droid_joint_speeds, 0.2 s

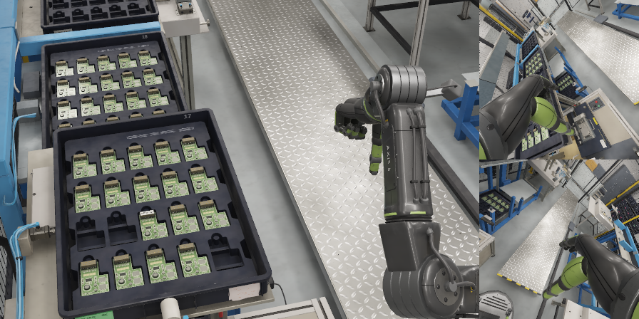R joints 146 15 -90 94 -71 93 -100, 360 22 268, 0 0 -100, 100 0 0, 96, tips 15 -12 123, 21 106 124, 4 106 125, -13 107 122, -28 104 102. L joints 27 116 19 91 112 -96 7, 308 473 288, 1 6 -100, -100 0 -1, 62, tips 15 6 125, 16 -99 126, 6 -44 73, -10 -41 65, -21 -39 59. Torso joints 472. Camera -582 899 1018, 77 -17 -61, -23 -97 -1

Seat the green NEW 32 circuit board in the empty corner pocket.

[0.00, 0.00, 0.00, 0.00, 0.00, 0.00, 0.00, 0.00, 0.000, 0.000, 0.000, 0.000, 0.000, 0.000, 0.000, 0.000, 0.000, 0.000, 0.000, 0.000, 0.000, 0.000, 0.000, -0.02, -0.14, -0.14, 0.00, -0.38, 0.15, -0.26, 0.40, 0.000, -0.037, 0.008, 0.002, 0.041, 0.008, 0.000, 0.000, 0.000, 0.000, 0.001, -0.007, 0.000, 0.000, 0.000, 0.000]
